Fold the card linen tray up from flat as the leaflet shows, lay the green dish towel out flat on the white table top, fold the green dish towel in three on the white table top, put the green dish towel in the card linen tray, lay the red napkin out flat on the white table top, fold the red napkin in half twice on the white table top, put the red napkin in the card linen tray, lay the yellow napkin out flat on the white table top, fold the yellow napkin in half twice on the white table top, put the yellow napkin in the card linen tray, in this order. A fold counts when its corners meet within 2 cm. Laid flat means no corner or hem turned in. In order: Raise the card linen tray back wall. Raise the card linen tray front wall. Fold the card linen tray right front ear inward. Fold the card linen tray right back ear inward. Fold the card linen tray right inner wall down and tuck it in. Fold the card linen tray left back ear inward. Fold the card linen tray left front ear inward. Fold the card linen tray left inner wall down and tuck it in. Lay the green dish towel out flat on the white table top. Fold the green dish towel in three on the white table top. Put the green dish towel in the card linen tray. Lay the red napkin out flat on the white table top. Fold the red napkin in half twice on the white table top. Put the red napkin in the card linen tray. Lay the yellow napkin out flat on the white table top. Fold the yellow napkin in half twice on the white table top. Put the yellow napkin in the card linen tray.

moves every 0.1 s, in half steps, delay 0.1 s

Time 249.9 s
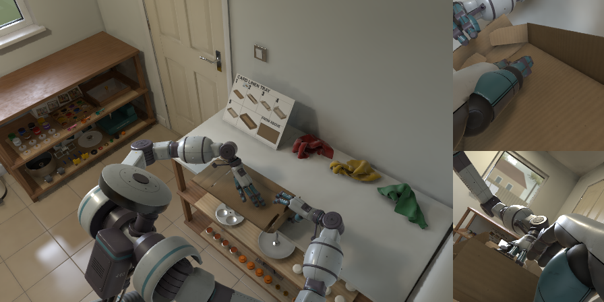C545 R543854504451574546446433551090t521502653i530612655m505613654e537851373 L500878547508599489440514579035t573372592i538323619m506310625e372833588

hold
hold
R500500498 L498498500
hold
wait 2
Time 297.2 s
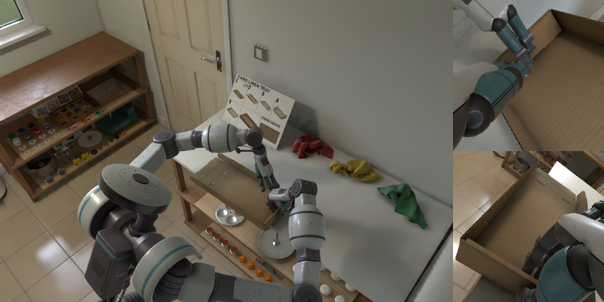C545 R538864510502600498425503567018t522541651i530579653m506580653e546838391 L522863556493599511445487583036t573372592i538323619m506310626e405817584

Rt501510497i500492498m500496499
Rt501512497i500491498
Rt501513496m501496498
Rt501514496i499490497m501495498
R502506500500500500500t501515496i499489497
hold
R502508498502500502500t502517495i500488497m500495499
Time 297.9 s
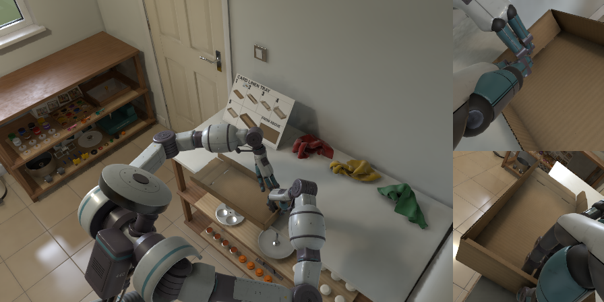C545 R538864510502600498425503567015t522542652i530578654m506578653e546838391 L522863556493599511445487583036t573372592i538323619m506310626e405817584

R504510497t502518494i500487496m500494498
R504510497502500502500t502519493i500486495m500493498
R504512497500500502500
R504512497500500502500t502521493i500485495
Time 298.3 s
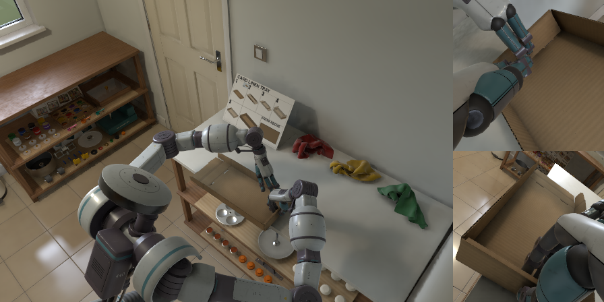C545 R538864510501600500425501567014t522543652i530577654m506578653e546839390 L522863556493599511445487583036t573372592i538323619m506310626e405817584

R504512497
Rt502522492i499483494m500492497
hold
Rt503523492i499482494m500491497
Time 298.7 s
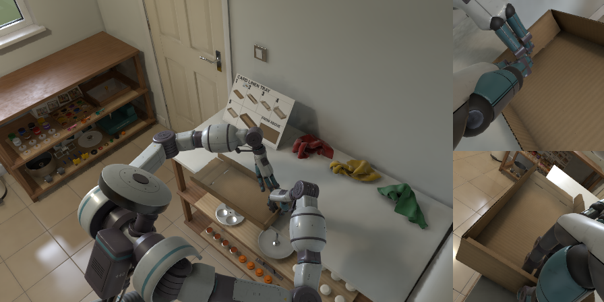C545 R538864510500600501425499567014t522544652i530577654m506578653e546839389 L522863556493599511445487583036t573372592i538323619m506310626e405817584

Rt503524491
Rt503525490i500481493
hold
Rt503526490i500480493m501490496
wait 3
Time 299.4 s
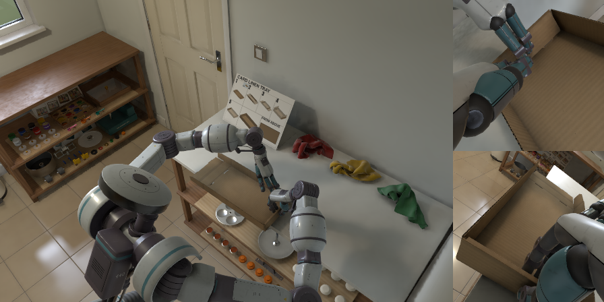C545 R538864510500600501425499567013t522544652i530577654m506578653e546839389 L522863556493599511445487583036t573372592i538323619m506310626e405817584

L496508499498496500500
R502510500 L491516495496492499500
L487524494493488497500
L487526494493486495500
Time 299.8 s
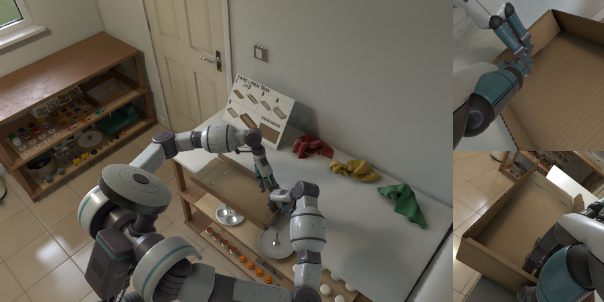C545 R538864510500600501426499567013t522544652i530577654m506578653e546839389 L522864555493599510443488581036t573372592i538323619m506310626e404818584

R502508500 L487526492491484493500
R502506500 L488526488491484493500
R502504500 L490528487493486495500
L495524483495488495500
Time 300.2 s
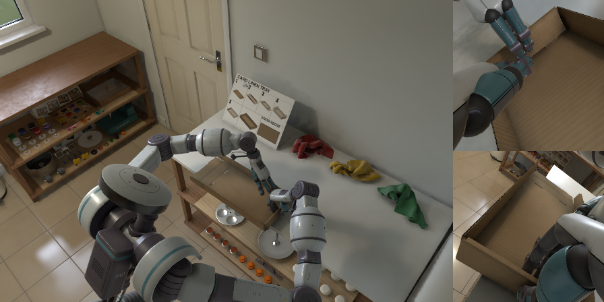C545 R538864510500600500426499567013t522544652i530577654m507577653e546839389 L519869553497600504434495575036t573372592i538323620m506310626e396823586

R502502500 L500522484495490497500
L504516485495492497500e488508502
L502510490
L501504496500498498500
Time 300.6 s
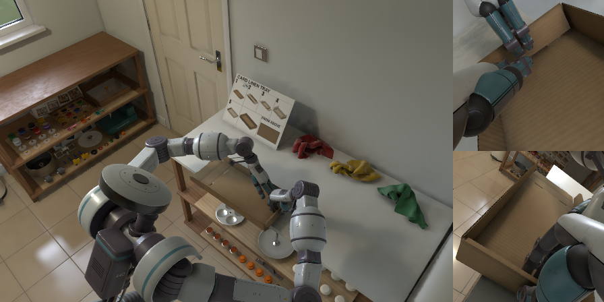C545 R538864510500600500426500567013t522544652i530577654m507577653e546839389 L519873550499600500429499570036t573372592i538323620m506310626e393827586

hold
hold
hold
L504502497
L505502495
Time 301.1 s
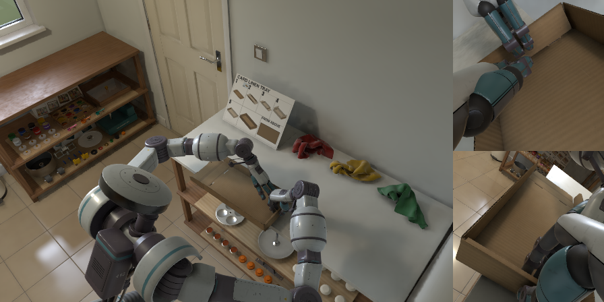C545 R538864510500600500426500567013t522544652i530577654m507577653e546839389 L519874549500600500428500569036t573372592i538323620m506310626e392827586

L507502493
L507502495
L507502495
Rt504526490 L507502495
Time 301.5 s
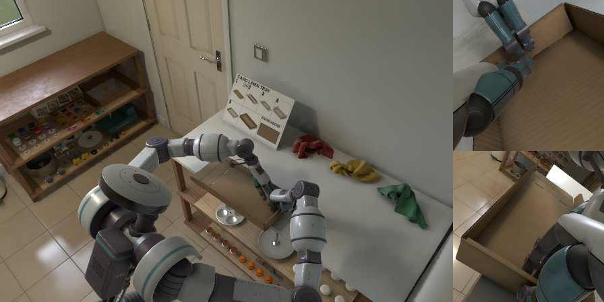C545 R539864510500600500426500567013t522544652i530576654m507577653e546839389 L520874548500600500428500569035t573372592i538323620m506311627e393827586

L507504493m500500499
L507504493
L507504493m500498497
L509504493
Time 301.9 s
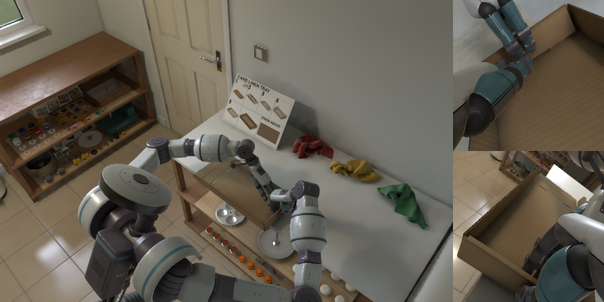C545 R539864510500600500426500567012t523543652i530576654m507576653e546839389 L521874547501600499428501569035t573372592i538323620m507312627e394828585

L509506493m499498498
Rt502528489m500494498 L509506491
L509506491m499498497
L509504493
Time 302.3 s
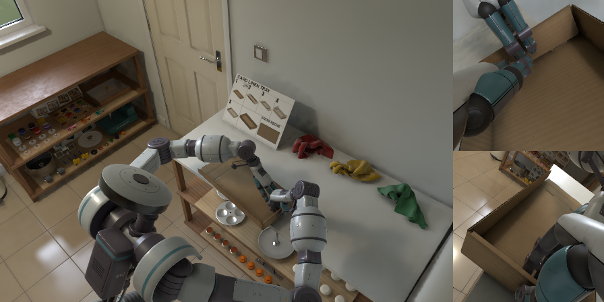C545 R539864509500600500426500567012t525543652i530576654m506574652e546839389 L523874546501600499428502569035t573372592i538323620m507311626e395828585

hold
Lm498498498
hold
Rt499528489m500497499
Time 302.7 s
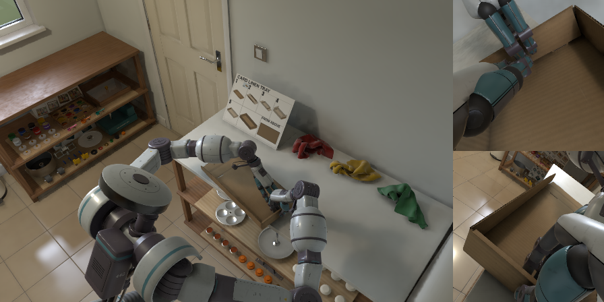C545 R539864509500600500426500567012t525543652i530576654m506573652e546839389 L523874545501600499428502569035t573372592i538323620m507311626e396828584

Rt498526490i500483494m500498499 Lm498499499
Rt498522492i500485495m500499499 L494500503
Rt498516495i500490497 L487498508
R496502503t499505499i500496499m500499500 L480494515m499499499
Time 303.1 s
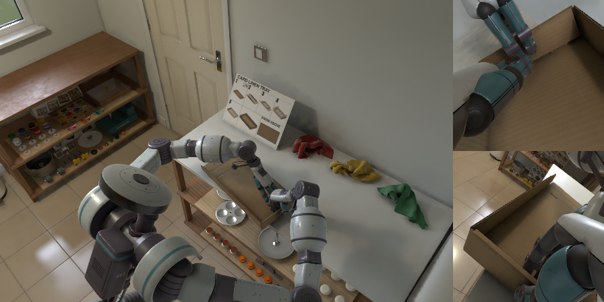C545 R539864510500600500426500567012t525543652i530577654m506574652e546839389 L523874546501600499428501569036t573372592i538323620m505310625e396828584

Rt500499500i499500500m500499500 L478490515m501500500
Rm500501500 L478488515m501500501
Rt500500499i500501500 L480486515
Rt500500499m500502500 L485484510e489484506
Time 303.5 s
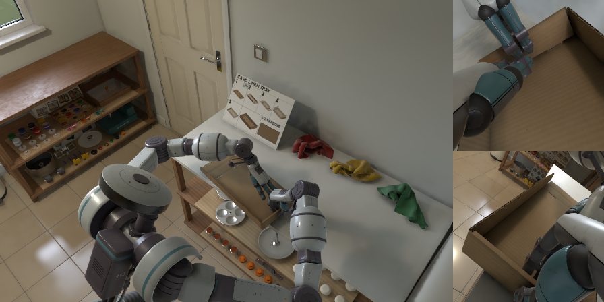C545 R538863510500600500426500567016t525540653i529578654m506574652e546839389 L518872549500600500428500569036t573372592i538323620m506309625e392827586

Rt500498499i501503499m500503500 L492480503500500502500
R500506500t500498500m500504500 L496476501503500504500
R500510500i500502499 L498476498
R500512502i500501500m500502500 L500470498503500504500
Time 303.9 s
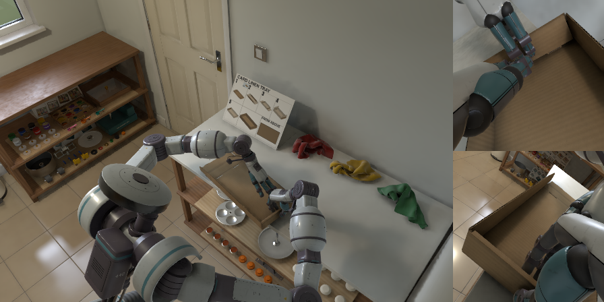C545 R538864510500600500426500567022t525537652i530581653m506578652e546839389 L516868550499600501428498569036t573372592i538323620m506310626e391824587

R500514502t497498501i500504501m500504502 L500470498503500504500
R498514502t497503500i500500501m500502502 L500468498503500504500
R498514502t498507499i500497500m500500501 L500470500503500504500
R498512502m500498499 L500468500
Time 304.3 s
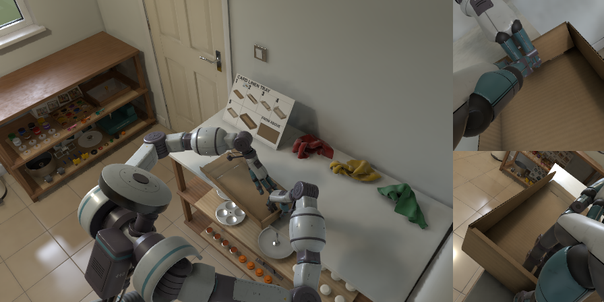C545 R538866510500600500425500567027t523535653i530584654m506582654e545840390 L516862549497600503428496569036t573372592i538323620m506310626e392821587

R498512502t500509498i500495499m500497499 L500472500502500502500
Rt501507498 L500474500502500502500e507478503
Rt501504499i500498500m500499501 L500478500
Rt501501500i499500500m500501501 L500486500500500502500
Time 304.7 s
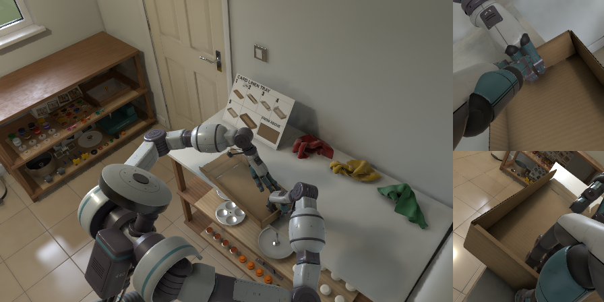C545 R538868511500600500425500567021t523539653i530582654m506579653e545840390 L516856549495600505428493569036t573372592i538323620m506310626e393817588

L500496500
Rt500500501i500501500
hold
Rt500502499i500499500
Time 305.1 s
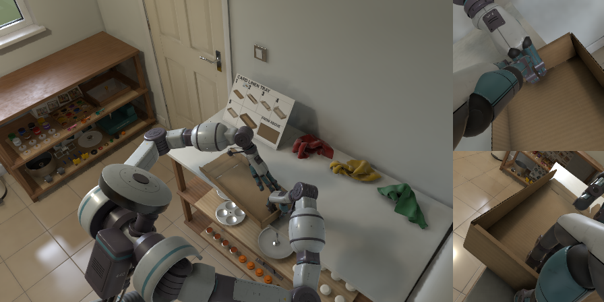C545 R538868511500600500425500567024t523537653i529583654m506580654e545841390 L516855549495600505428493569036t573372592i538323620m506310626e394815588

Rt501513496i500492498m500497499
Rt502517494i500489497m500495498
Rt502517495i500489497m500494498
Rt502517495i500489497
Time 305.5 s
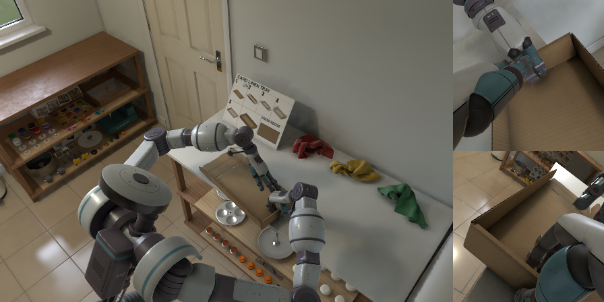C545 R538868511500600500425500567020t523540652i530582654m506579654e545841390 L516855549495600505428493569036t573372592i538323620m506310626e394815588

Ri500488498
Rt502518494i500488497
Rt502520494i500487497m500495499
R500502500t502521493i499486496m500494498
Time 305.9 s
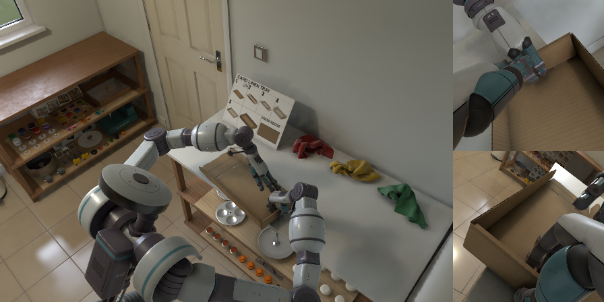C545 R538868511499600500426499567019t524540653i530581654m506578653e545841390 L516855549495600505428493569036t573372592i538323620m506310626e394815588

hold
Rt502523492i499485495
hold
Rt503525491i500484495m500494498
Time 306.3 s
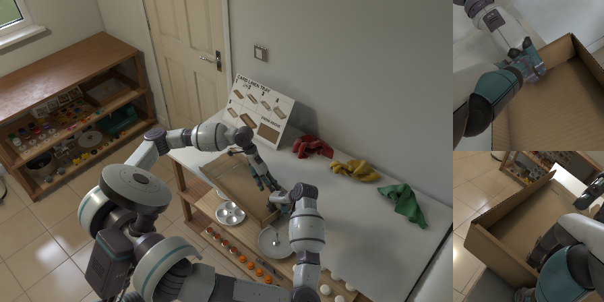C545 R538868511499600500425499567018t523540653i529580654m506577654e545841389 L516855549495600505428493569036t573372592i538323620m506310626e394815588

hold
Rt504527491i500483495m500493498
R500502500500500500500t504528490i500482495
hold
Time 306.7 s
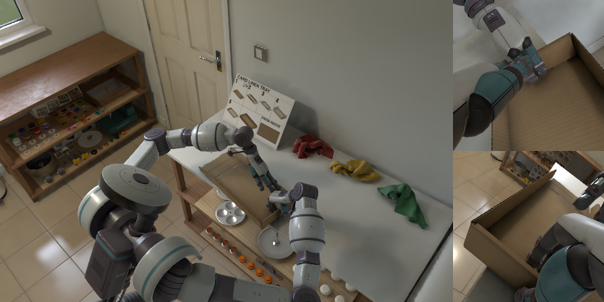C545 R538868511499600500425499567018t524540653i529580654m505577654e545841389 L516855549495600505428493569036t573372592i538323620m506310626e394815588

Rt504529489i500481494
hold
Rt504530488i500481493m501493497
hold
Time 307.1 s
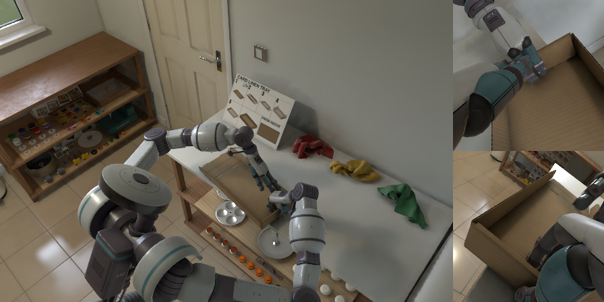C545 R538868511499600500426499567016t524542653i530579654m505576654e545841389 L516855549495600505428493569036t573372592i538323620m506310626e394815588

hold
hold
hold
hold
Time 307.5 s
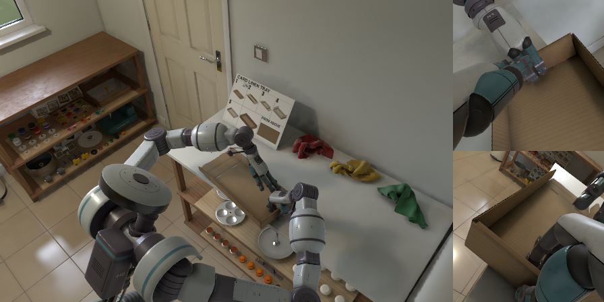C545 R538868511499600500426499567013t524543652i530578653m506575653e545841389 L516855549495600505428493569036t573372592i538323620m506310626e394815588

hold
Rt504529488i499480493m500492498
hold
hold
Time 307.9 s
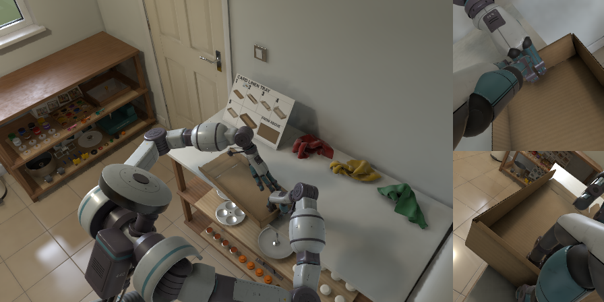C545 R538868511499600500426499567011t524544652i530578653m506574653e545841389 L516855549495600505428493569036t573372592i538323620m506310626e394815588

hold
hold
Rt506529488i500480493m500493497
hold
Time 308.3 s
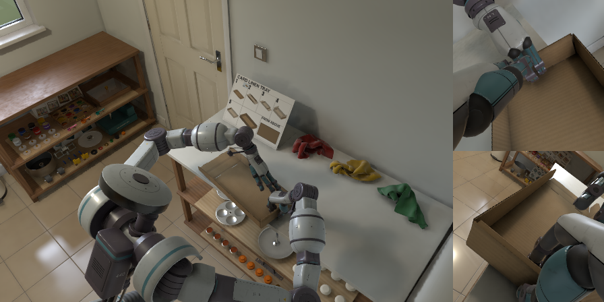C545 R538868511499600500426499567008t523546652i529576653m506573653e545841389 L516855549495600505428493569036t573372592i538323620m506310626e394815588

hold
hold
hold
Rt505528488i499480493m500494498 L513502494502502500500
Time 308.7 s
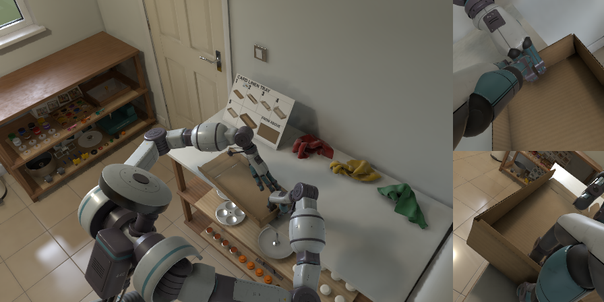C545 R538868511499600500426499567005t524547651i530575653m506572653e545841389 L516855549495600505428493569036t573372592i538323620m506310626e394815588

L528502488502504502500
L538504484503506504500
Rt505527488i499480492m501493498 L538504484503506504500
L534504483502506502500
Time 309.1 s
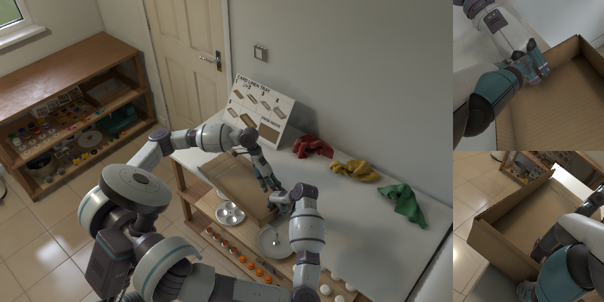C545 R538868511499600500426499567003t524549651i530574653m505571653e545841389 L522855547493600506430491571036t573372592i538323620m506310626e400815586

L532504485502506502500
L521504491
L509502495t499499500
R498500502 L501502496502498500500t498499499
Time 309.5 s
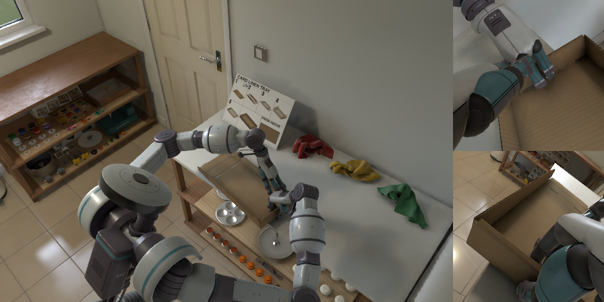C545 R538868510499600501426498567003t524549651i530573653m506570654e545841389 L527856545493600507433490574037t575374592i538323620m506310626e407815583

Lt497498499
Lt496498499
hold
L502506498t495498499
L502508498t495498499e502492502
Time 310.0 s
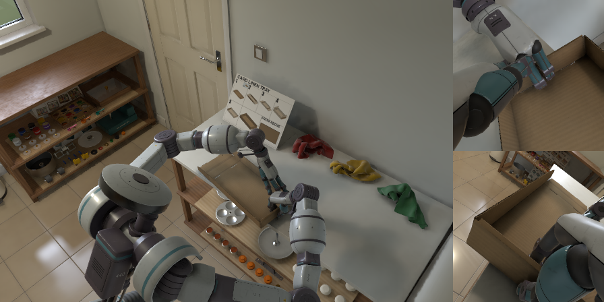C545 R538868510498600501426498567003t524549651i530573653m506570654e545841389 L527856545493600507433491574036t574373592i538323620m506310626e407816583

Re505490503 L502510500t495497499
L502512500t496498500
L502514498t495498500
L502516498t494498501
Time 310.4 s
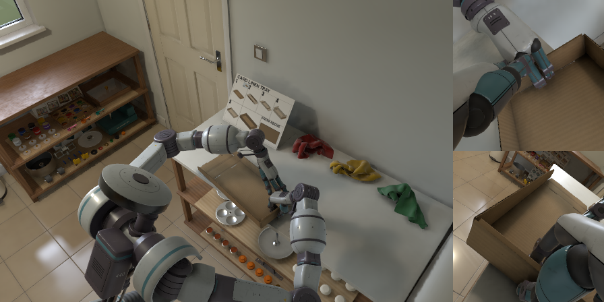C545 R538868510498600501426498567003t524549651i530573653m506570654e545840388 L527857545494600506433492574035t575372590i538323620m506310626e407815583

L502518498
L502518498t493499502
L501516496t495499502
L501516496t494499503
